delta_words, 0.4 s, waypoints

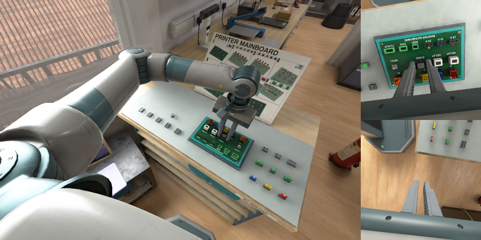R 432 337 31, 0 100 0, 58 0 81, 13. L 175 526 351, 0 100 0, -81 0 59, 26. Base. Camera 1424, 0 78 63, 100 0 0

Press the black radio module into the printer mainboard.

R right 0 tipaway 0 L down 15 close 26 B500500500
